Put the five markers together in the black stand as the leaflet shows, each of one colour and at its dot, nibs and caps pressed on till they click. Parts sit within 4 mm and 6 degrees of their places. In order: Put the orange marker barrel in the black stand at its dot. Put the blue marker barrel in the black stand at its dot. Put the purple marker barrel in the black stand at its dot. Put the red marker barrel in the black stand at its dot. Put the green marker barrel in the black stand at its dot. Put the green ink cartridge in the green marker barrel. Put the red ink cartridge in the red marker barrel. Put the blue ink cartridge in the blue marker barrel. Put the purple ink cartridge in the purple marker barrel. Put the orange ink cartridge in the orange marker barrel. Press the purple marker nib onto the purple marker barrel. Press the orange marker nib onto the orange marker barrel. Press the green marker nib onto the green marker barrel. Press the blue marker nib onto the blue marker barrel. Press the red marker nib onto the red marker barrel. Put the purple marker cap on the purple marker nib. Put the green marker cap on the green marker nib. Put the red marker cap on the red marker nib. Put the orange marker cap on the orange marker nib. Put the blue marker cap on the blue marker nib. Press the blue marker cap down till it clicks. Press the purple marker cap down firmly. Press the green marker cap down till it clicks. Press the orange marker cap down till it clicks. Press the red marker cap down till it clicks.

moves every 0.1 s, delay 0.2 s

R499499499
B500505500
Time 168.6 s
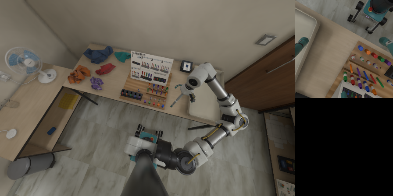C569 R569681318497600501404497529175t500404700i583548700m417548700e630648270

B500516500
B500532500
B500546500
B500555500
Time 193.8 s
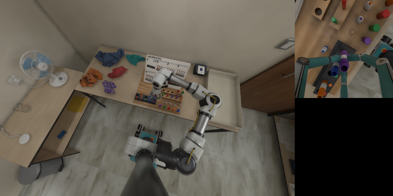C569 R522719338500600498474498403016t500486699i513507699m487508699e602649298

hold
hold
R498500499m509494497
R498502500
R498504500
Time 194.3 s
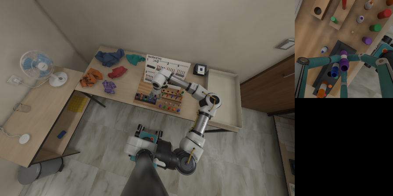C569 R522720338499600498474498403016t500486699i512507699m487507699e602650298

R498505500i491495497
R498507500t500506498i492495497m509494497
R498509500i492496497
R499513500m508494497
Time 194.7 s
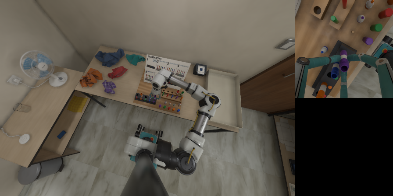C569 R521722339499600498474498403016t500486699i512508699m487507699e601651298

R499515500
R499515500
R499513500
R499508500i492495497m509494496
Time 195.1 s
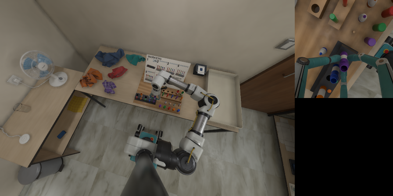C569 R521727339499600498474498403016t500486699i512508699m487507699e601653298

hold
hold
Rt500508498i490495497m510494497
Rt500509497i489494496m511494496
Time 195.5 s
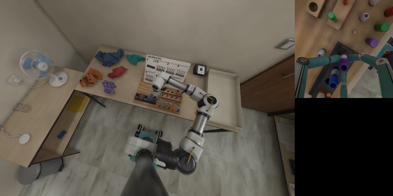C569 R521730339499600498474497403016t500486699i512507699m487507699e601655298

Rt500507498i491495497m509495497
Rt500502499i497498499m503498499
Rt500499500i501500500m499500500
Rt500498500m499500500
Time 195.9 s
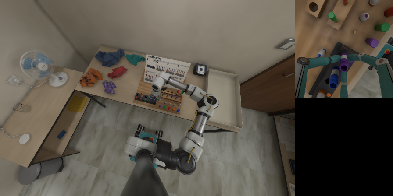C569 R521730339499600498474498403016t500486699i512507699m487508699e601655298

Rt500498500i501501500m498500500
Rt500498500i502501500m498501500
Rt500495500i505503500m495503500
Rt500494500i505503500
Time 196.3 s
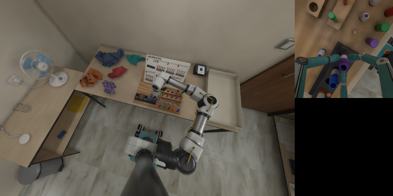C569 R521729339499600498474498403020t500483699i514508699m485508699e601655298

Ri504502500m497502500
hold
hold
R498498499
R498496500
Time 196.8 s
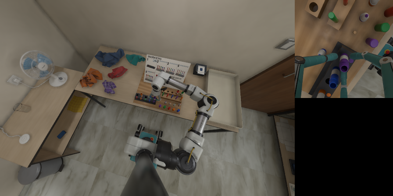C569 R521729339499600498474498403033t500477699i520511699m480511699e601655298

R499489500
R500480500
R501466499
R504457500
R520459505
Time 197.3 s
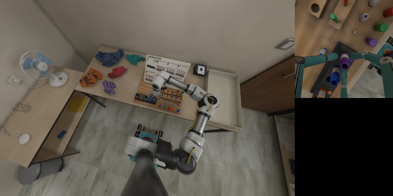C569 R521726339499600498474498403033t500477699i520511699m480511699e601653298

R538470510
R554484514e533492475
R560493516
R560498518
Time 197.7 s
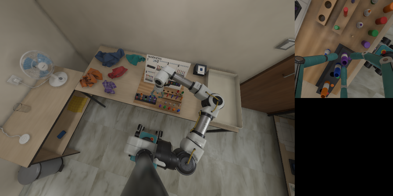C569 R526714340499600498474498403033t500477699i520511699m480511699e606647295

R559499518
R560499518
R561499518
R561500518
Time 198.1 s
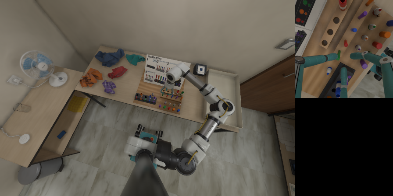C569 R549712347499600498474497403033t500477699i520511699m480511699e616646286

R559504516
R548518512
R535532508
R518541504
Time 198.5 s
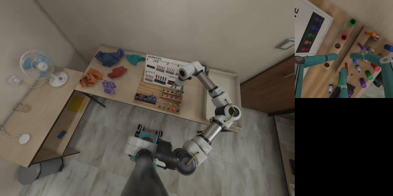C569 R571712354499600497474497403033t500477699i520511699m480511699e623648279

R507540502
R501532500
R499523499
R499512499
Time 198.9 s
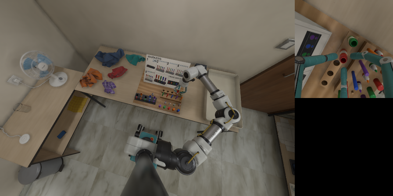C569 R580725356499600497474497403033t500477699i520511699m480511699e625654277

hold
hold
hold
Rt500501500i498499500m502499500
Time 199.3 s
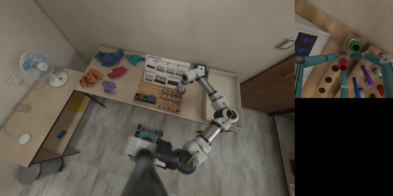C569 R580731356499600498474498403033t500477699i520511699m480511699e625656277

Rt500504500i496498500m504498500
Ri496498500m504498500
Rt500504500i496498500m504498500
Rt500504500i496498500m503498500
hold
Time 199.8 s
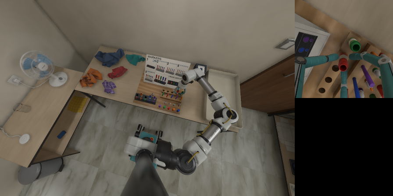C569 R580731356499600498474498403026t500480699i517510699m484510699e625656277

Rt500507498i490494496m510494496
Rt500516494i480488491m522487491
R499497499t500517494i479488491m523487490
R499490500t500515494i481489492m521487491
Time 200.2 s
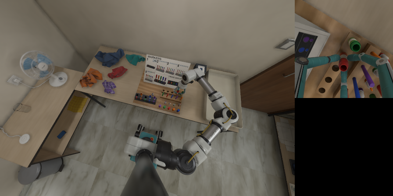C569 R580731356499600498474498403018t500484699i512507699m487508699e625656277

R499479500t500514495i482490493m519487492
R498464500i483490493m517486492e499483501
R496452499e498477502
R485445499
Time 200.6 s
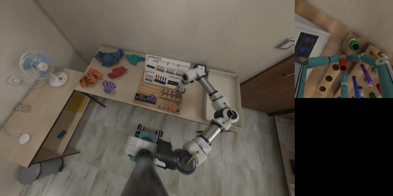C569 R580729356499600498474498403015t500485698i511507698m489508699e625655276

R471446498
R455453498
R446462498t500515495i482489492m519485491
R438473497
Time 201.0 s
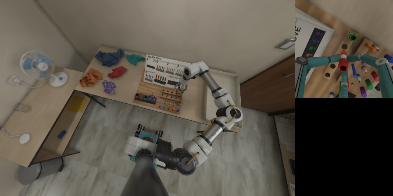C569 R576711357499600498474498403015t500485698i511507698m488508699e623647279

R435481498t500516495i481489492m519484491
R433488497i480489491m520484490
R433491497t500517494
R433494496
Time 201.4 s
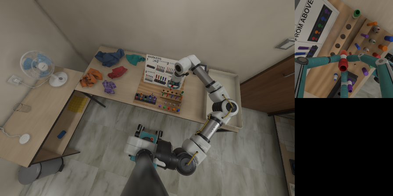C569 R556700356500600498474498403015t500485698i511506698m488508699e614641287

R433497496i481488492m521484490
R432498496
R432498496t500518493i480488491m522483489e458494522
R433499495
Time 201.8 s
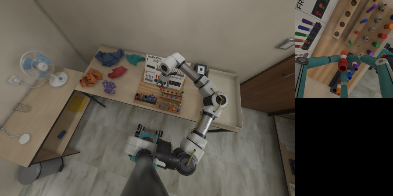C569 R533698355500600498474498403015t500485698i510506698m488507699e601640297

R433500494
R434500493t500520493i478486490m524481488
R434500494t500521492i477485489m525480487
R433500495
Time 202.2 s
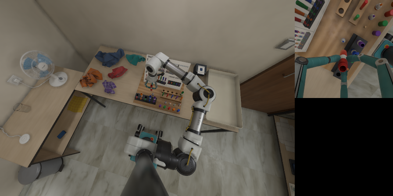C569 R509698353500600497474498403015t500485698i510506698m488507699e584637305

R435505496
R447520497t500520493
R463536498
R481545498
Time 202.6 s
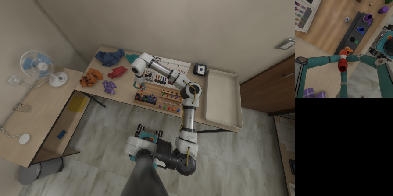C569 R489699352500600497474497403014t500485698i510506698m488507699e565637310

R492543498i479486490
R498534498
R499524498
R499513499
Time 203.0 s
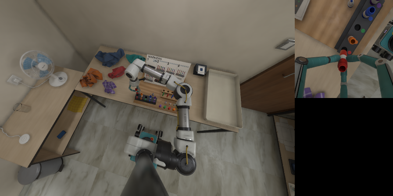C569 R477713351500600497474497404014t500485698i510506698m488507699e559644312

Rm524480488
hold
hold
R500500498i480486491
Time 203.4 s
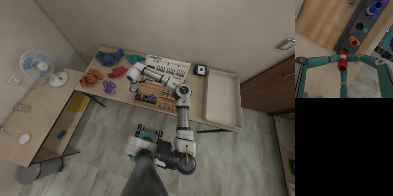C569 R477720351500600498474498403014t500485698i510506698m488507699e559647312

R501502497
R501504497
R500506498
R499509499t500519493i481486491m523481488
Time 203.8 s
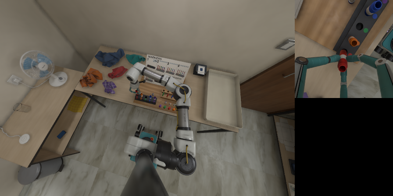C569 R477720351499600498474498403015t500485698i510506698m488507699e559648313

R500511499
R500514499i482486491
R501516500t500520493i481486491m523480488
R501516500m524480487
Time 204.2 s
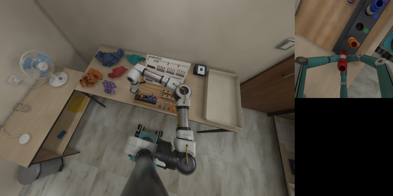C569 R477723350499600498474498403015t500485698i510506698m488507699e559649313

R501513499i480486491
R500508499
hold
hold
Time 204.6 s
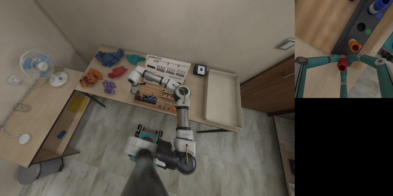C569 R478729350499600498474497403015t500484698i510506698m488506698e560652313

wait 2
Ri482486491m523480488
Rt500510497i491493496m512490495
Rt500501500i499500500m501500500
Rt500499500i501501500m499500500
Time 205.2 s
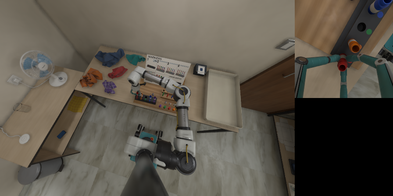C569 R478730350499600498474498403015t500484698i510506698m488506698e560653313

R499498499t500499500i501501500m499500500
Rt500498500i501500500m499500500
Rt500498500i502501500m498501500
R499499499t500495500i507504500m494503500
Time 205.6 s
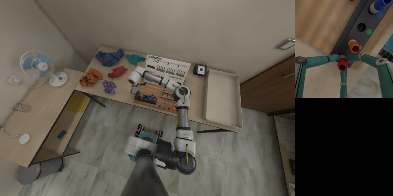C569 R478729350499600498474498403020t500482699i512507699m486508699e560653313

Rm495503500
Rt500498501i505503501
hold
hold
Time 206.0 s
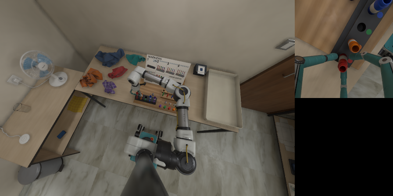C569 R478729350499600498474498403032t500477699i518511699m481511699e560653313

R499498499
R499494499
R499486499
R501473499
R504459499
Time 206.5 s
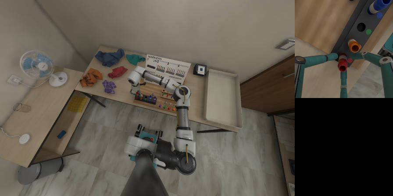C569 R478729350499600498474498403033t500477700i520511700m480511699e560652313

R514450500t500499500
R527449500
R542458500
R554471500
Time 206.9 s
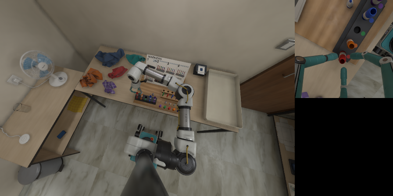C569 R480717350499600498474498403033t500477700i520511700m480511699e562646312

R562483501
R565492501
R566496501
R565498500
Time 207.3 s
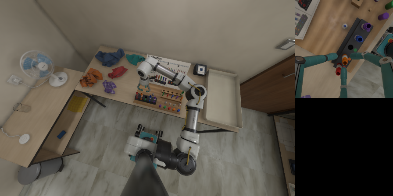C569 R500705351499600498474498403034t500476700i520511700m480511699e577640308

R565498500
R564498500
R564499501
R563500502
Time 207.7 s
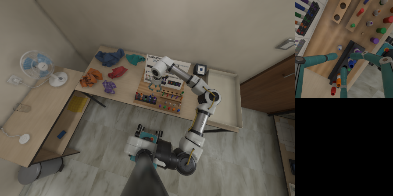C569 R524704351499600498474498403034t500476700i520511700m480511699e596641301

R563500503
R563499502
R564499502
R563499501
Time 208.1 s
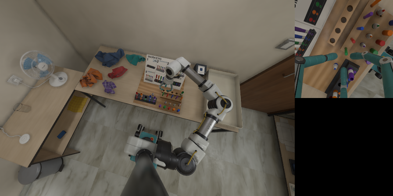C569 R547704352499600498474498403034t500476700i520511700m480511699e610642291

R563499502
R563498503
R562503503
R557514501
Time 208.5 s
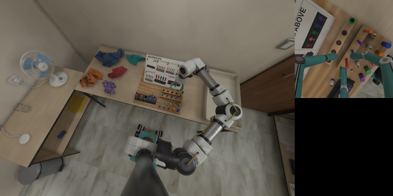C569 R569704354499600498474498403034t500476700i520511700m480511699e621644281

R545530499
R529546500e510518488
R514552500
R504549499
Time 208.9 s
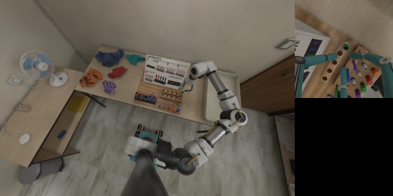C569 R587709354499600498474497403034t500476700i520511700m480511699e628647273

R500539498
R500529498
R499518499
R499509499
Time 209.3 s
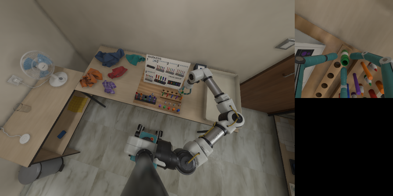C569 R591728354499600497474497403034t500476700i520511700m480511699e629653271

hold
hold
hold
R499498498t500505500i495497500m504498501
hold
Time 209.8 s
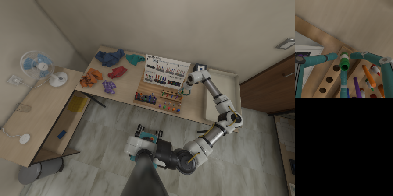C569 R591732354499600498474498403034t500476700i520511700m480511699e629656271

R499498498t500505500i495497500m504498500
Ri498499499m503499499
Rt500510497i489493496m512493496
R499497499t500502500i499499500m502499500
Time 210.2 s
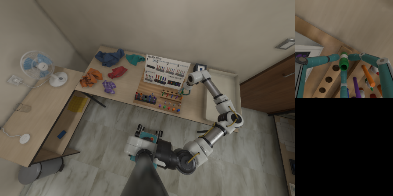C569 R591732354499600498474498403022t500482700i514508700m484509700e629656271

R499490500t500506498i493496498m507496498
R499480500t500514495i483491493m516490493
R498464500t500518493i478488490m522486490
R496451500t500515495i482489492m519487491
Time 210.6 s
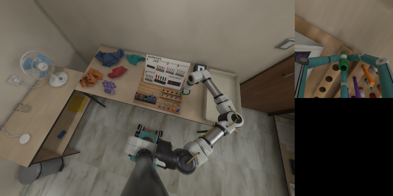C569 R591730354499600498474498403017t500485699i512507699m487508699e629655270

R485444498
R471445496
R456454494
R445463494
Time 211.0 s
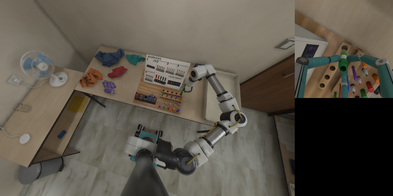C569 R589714354499600498474498403015t500486698i511507698m488508699e629649271

R438473494e480484523
R434480494
R433488493
R433492493
